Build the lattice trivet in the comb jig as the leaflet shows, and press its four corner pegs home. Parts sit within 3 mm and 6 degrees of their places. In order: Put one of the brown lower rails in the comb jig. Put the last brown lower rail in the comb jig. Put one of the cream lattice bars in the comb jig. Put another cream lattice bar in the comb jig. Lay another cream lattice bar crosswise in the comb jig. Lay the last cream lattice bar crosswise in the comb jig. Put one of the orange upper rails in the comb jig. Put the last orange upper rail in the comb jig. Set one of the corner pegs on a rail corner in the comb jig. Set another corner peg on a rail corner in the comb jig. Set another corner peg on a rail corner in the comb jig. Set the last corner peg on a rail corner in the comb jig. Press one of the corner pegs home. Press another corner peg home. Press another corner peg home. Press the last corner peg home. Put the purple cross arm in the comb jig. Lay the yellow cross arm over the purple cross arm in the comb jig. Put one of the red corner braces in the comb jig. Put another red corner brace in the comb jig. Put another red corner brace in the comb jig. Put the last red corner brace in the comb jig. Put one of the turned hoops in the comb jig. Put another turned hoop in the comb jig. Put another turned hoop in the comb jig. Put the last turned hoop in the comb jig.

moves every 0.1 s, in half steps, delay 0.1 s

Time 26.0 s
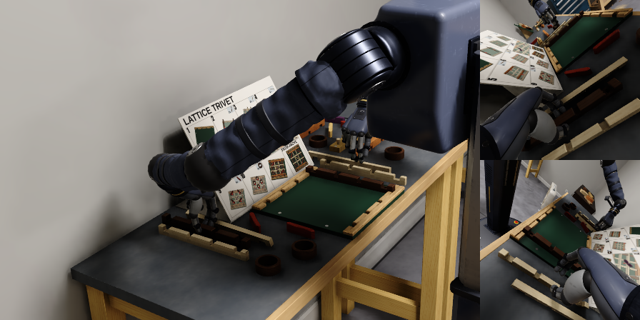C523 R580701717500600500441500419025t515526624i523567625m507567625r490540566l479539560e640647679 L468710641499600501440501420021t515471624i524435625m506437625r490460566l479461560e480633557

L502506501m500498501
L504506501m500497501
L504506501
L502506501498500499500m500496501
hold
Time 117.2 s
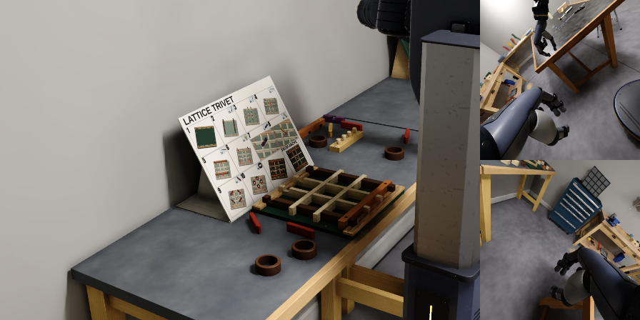C523 R735683626500600500560500580027t515525624i523568625m507568625r490540566l479539560e686656534 L676681688500600500420500560024t515472624i524434626m506434626r490460566l479461559e590600731

B560500500
B555500500
B547500500
B538500500
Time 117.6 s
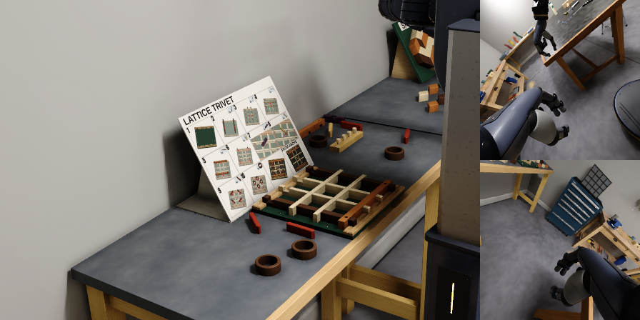C523 R753684646500600500560500580027t515525624i523568625m507568625r490540566l479539560e703656554 L694681708500600500420500560024t515472624i524434626m506434626r490460566l479461559e608600751

B528500500
B517500500
hold
B501500503
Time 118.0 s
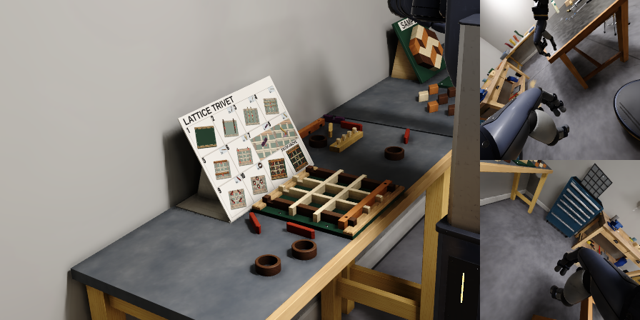C523 R760684654500600500560500580027t515525624i523568625m507568625r490540566l479539560e712656564 L701681716500600500420500560024t515472624i524434626m506434626r490460566l479461559e616600761

B501500509
B503500515
B504500520
L500502506 B505500526
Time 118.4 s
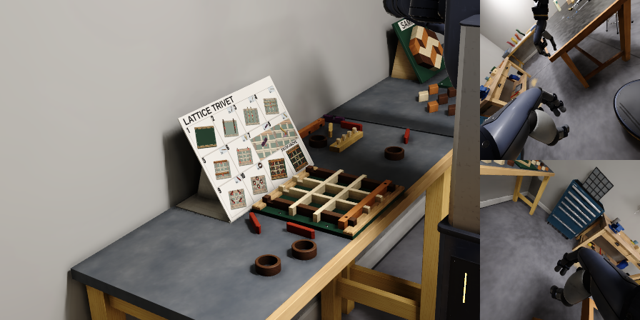C523 R759683657500600500557500582027t515525624i523568625m507568625r490540566l479539560e714656566 L698681717500600500418500557024t515472624i524434626m506434626r490460566l479461559e614600760

B506500531
B507500536
B508500540
R499500502 B510500545
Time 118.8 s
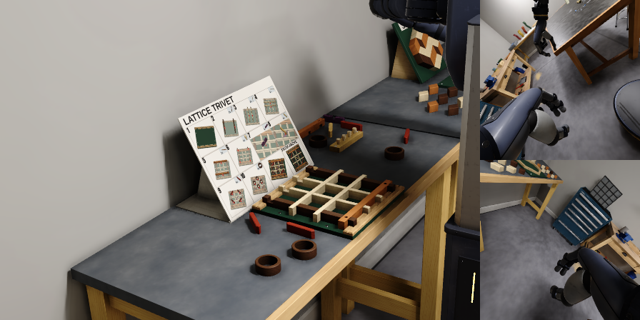C523 R758683669500600500550500587027t515525624i523568625m507568625r490540566l479539560e721656575 L692681724500600500413500550024t515472624i524434626m506434626r490460566l479461559e603600759

B511500550
B511500555
B512501559
R498498499500498500500 B513501563
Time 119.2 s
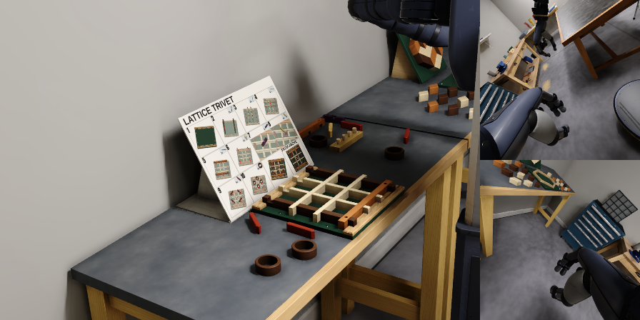C523 R752683692500600500534500594027t515525624i523568625m507568625r490540566l479539560e732656591 L678681735500600500406500534024t515472624i524434626m506434626r490460566l479461559e587600754

R498498499 B513501565
B514501568
B515501572
B516501575
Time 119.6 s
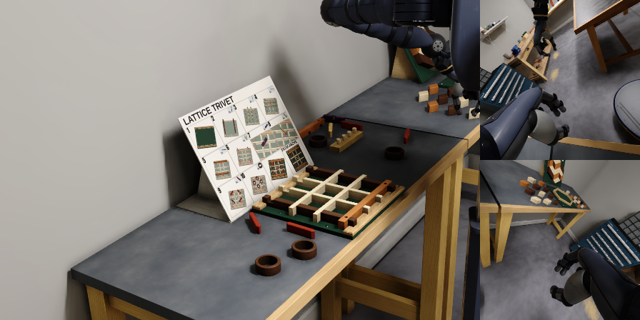C523 R740683717500600500513500599027t515525624i523568625m507568625r490540566l479539560e742656613 L659681743500600500401500514024t515472624i524434626m506434626r490460566l479461559e566600744

L498500499 B516501577
B516501579
R498500499 L498500499 B516501581
B517501582
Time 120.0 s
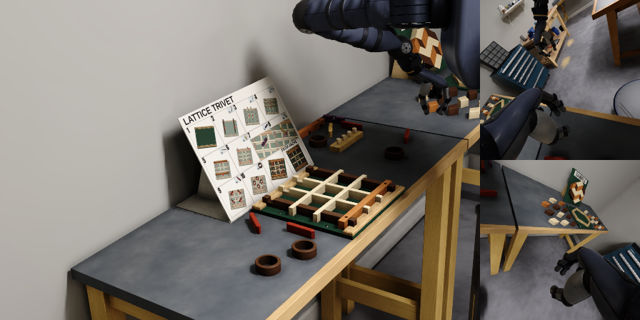C523 R721683743500600500489500599027t515525624i523568625m507568625r490540566l479539560e747656642 L635681749500600500401500490024t515472624i524434626m506434626r490460566l479461559e545600728

B517501584
B517502585
B518502585
B518502583
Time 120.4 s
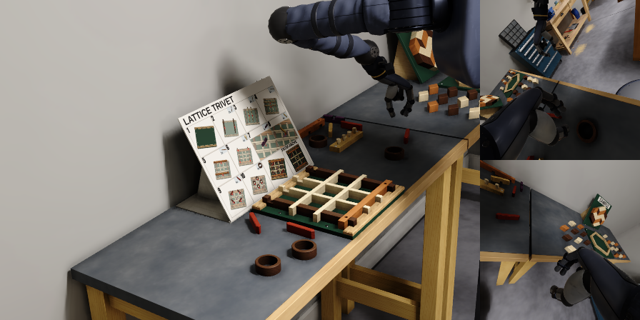C523 R693683765500600500464500593027t515525624i523568625m507568625r490540566l479539560e744656673 L609681748500600500407500464024t515472624i524434626m506434626r490460566l479461559e528600704

B517502582
B517502582
B517502581
B516502579
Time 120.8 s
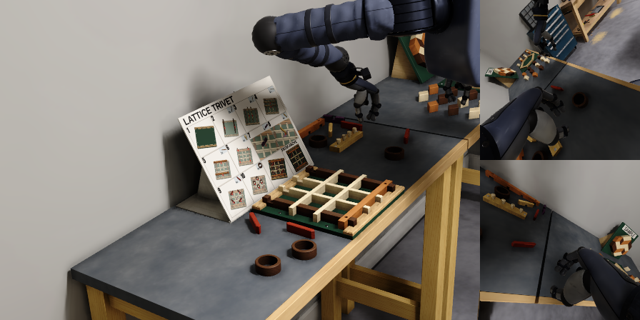C523 R661683778500600500441500581027t515525624i523568625m507568625r490540566l479539560e734656703 L584681741500600500419500441024t515472624i524434626m506434626r490460566l479461559e516600677

B516502577
B515502575
B515502572
B514501569
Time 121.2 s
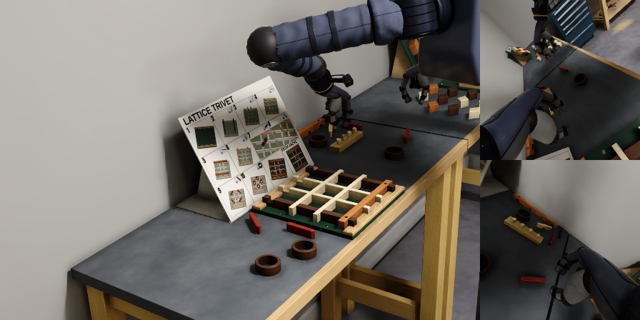C523 R633683783500600500425500566027t515525624i523568625m507568625r490540566l479539560e717656728 L566681730500600500433500426024t515472624i524434626m506434626r490460566l479461559e513600650

B514501565
B513501563
B512501560
B511501556
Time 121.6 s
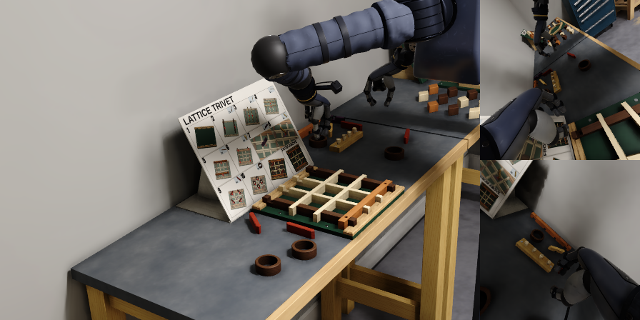C523 R602683781500600500412500548027t515525624i523568625m507568625r490540566l479539560e699656745 L548681714500600500452500412024t515472624i524434626m506434626r490460566l479461559e515600627

B510501552
B509501547
R502500501 B509501543
B508501538
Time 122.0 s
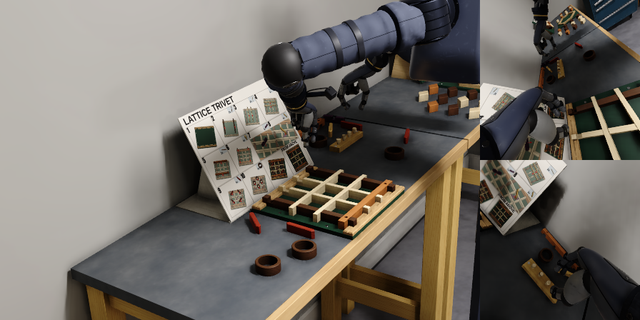C523 R583683776500600500406500535027t515525624i523568625m507568625r490540566l479539560e682656756 L540681703500600500465500406024t515472624i524434626m506434626r490460566l479461559e520600609

R502500501 B506501532
B505501527
B505501523
L502498501 B504501518
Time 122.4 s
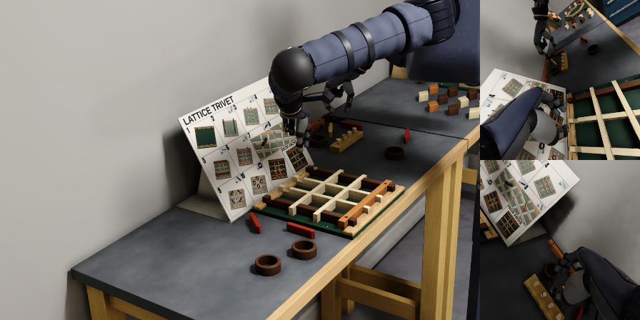C523 R570683771500600500403500524027t515525624i523568625m507568625r490540566l479539560e671656761 L535681693500600500475500403024t515472624i524434626m506434626r490460566l479461559e525600599

R501500502500502500500 L501500502 B502501511
B501501506
hold
hold
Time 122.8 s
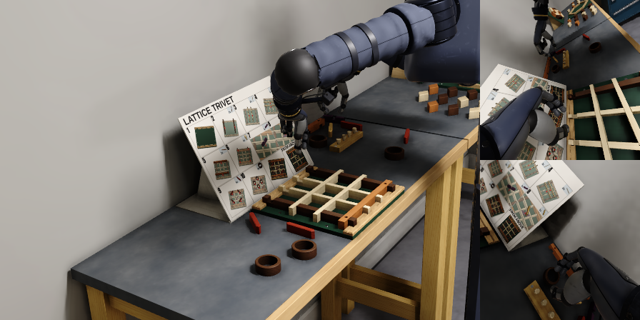C523 R566683770500600500402500522027t515525624i523568625m507568625r490540566l479539560e667656763 L533681691500600500478500402024t515472624i524434626m506434626r490460566l479461559e526600595

hold
hold
R494502507500504500500 L496500491500502500500 B500500500
R487504517500508500500 L491500479500506500500
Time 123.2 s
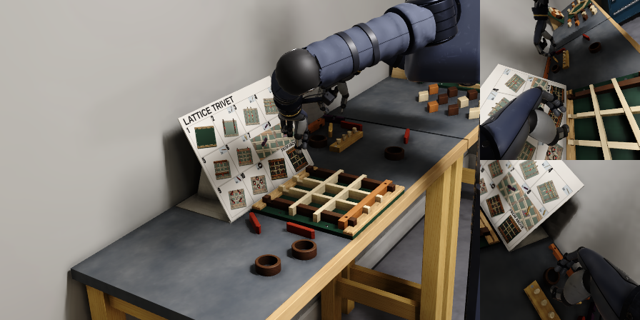C523 R566683770500600500403500522027t515525624i523568625m507568625r490540566l479539560e667656763 L533681690500600500478500402024t515472624i524434626m506434626r490460566l479461559e526600595

R478508529501512502500 L482500458500510500500
R469512539501518502500 L476500442500514500500
R465512544501520502500 L475500433500516500500
R464512548503522505500 L475500431500516500500
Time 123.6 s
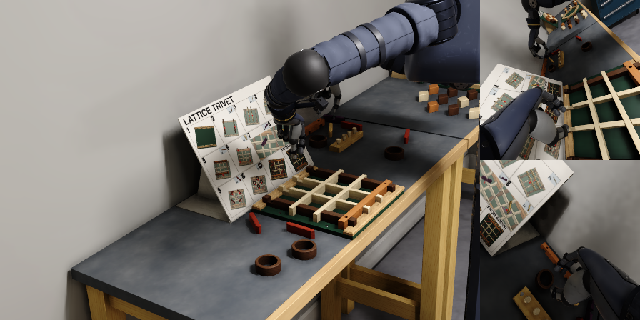C523 R560686777499600500406499533027t515525624i523568625m507568625r490540566l479539560e662658762 L529681680500600500470500405024t515472624i524434626m506434626r490460566l479461559e530599588

R464512550503522505500 L473500432500516500500
R464512550503522503500 L473502432498518499500
R464514550501522502500 L473500432498518499500e520492470
R464514548501522502500 L473500432500516500500e520490472
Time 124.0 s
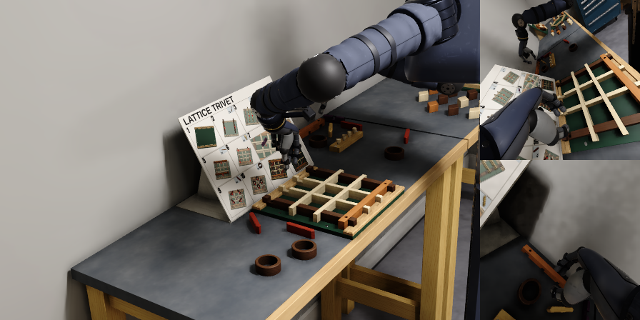C523 R552688788496600502413496549027t515525624i523568625m507568625r490540566l479539560e653662761 L524681665500600500458500409024t515472624i524434626m506434626r490460566l479461559e536599579

R468514543503520503500 L473500432500516500500e519494476
R472518534503516503500 L475498433500518500500e518496480
R482524522501510502500 L475500433500518500500e515496483
R491530512 L475500433498516499500
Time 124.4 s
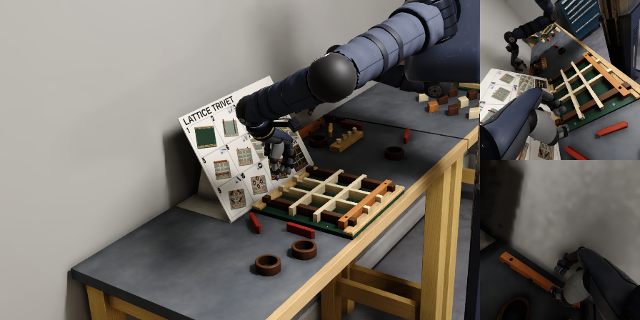C523 R545692797495600504420494560027t515525624i523568625m507568625r490540566l479539560e643663760 L518681650500600501446500416024t515472624i524434626m506434626r490460566l479461559e541598573

R496530505 L477500440498514499500
R499526502 L480502451500512500500
R500518500 L487502465500508500500
R500510500 L492500477498506499500
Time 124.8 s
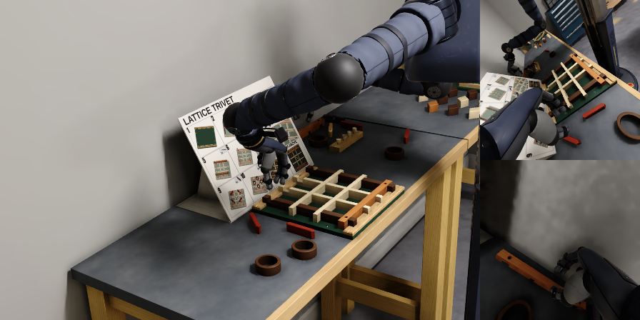C523 R544699798495600504421494561027t515525624i523568625m507568625r490540566l479539560e642664759 L513681637500600501438501422024t515472624i524434626m506434626r490460566l479461559e543597570

R500506500 L495500488
R500504500
L500500500
hold
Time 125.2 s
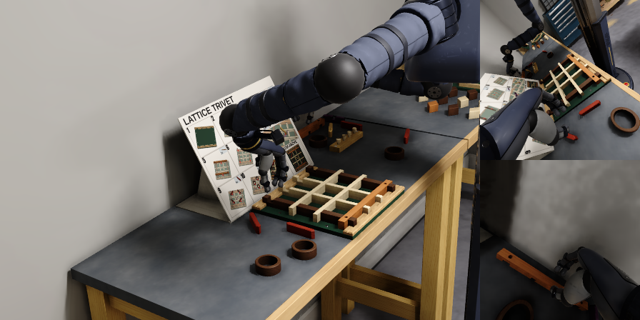C523 R544700798495600504421494561027t515525624i523568625m507568625r490540566l479539560e643664759 L512681635500600500436500423024t515472624i524434626m506434626r490460566l479461559e544597570

hold
R500504500
R500508500
R498516501
R498522501502500501500
R498522501
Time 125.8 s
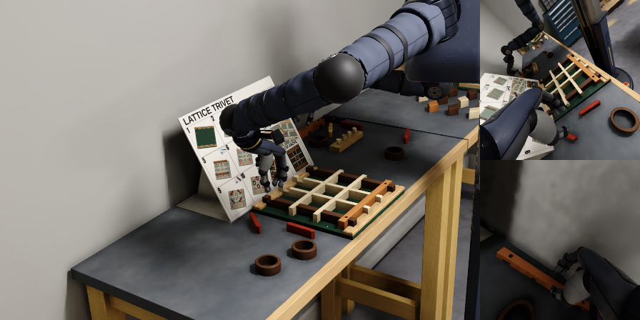C523 R544702798495600504421493561027t515525624i523568625m507568625r490540566l479539560e642664759 L512681635500600500437500423024t515472624i524434626m506434626r490460566l479461559e544597570

R498522499
R500520500499500502500
R500520500m499501501
R500518500
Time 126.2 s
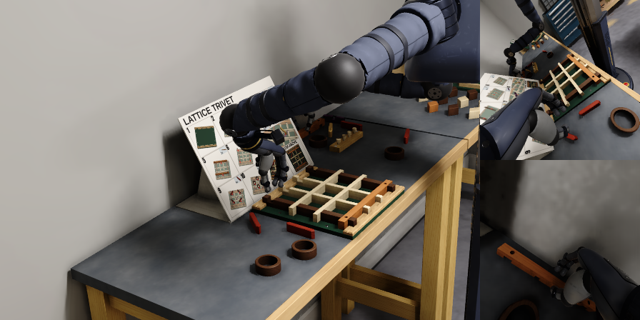C523 R543707798494600504421492560027t515525624i523568625m507567625r490540566l479539560e642664757 L512681635500600500437500423024t515472624i524434626m506434626r490460566l479461559e544597570

R500514500
R500508500
R500504500
hold
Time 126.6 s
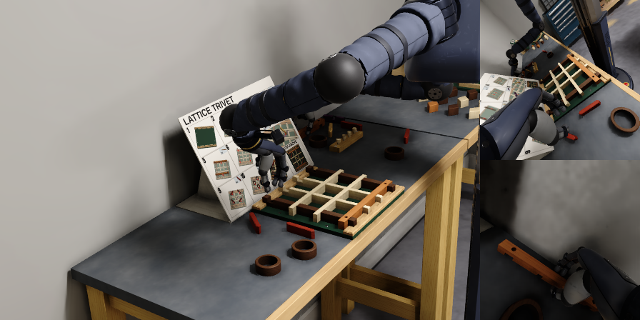C523 R543710798494600504421492560028t515525624i523568625m506568626r490540566l479539560e642665757 L512681635500600500437500423024t515472624i524434626m506434626r490460566l479461559e544597570

R500502500
hold
hold
hold
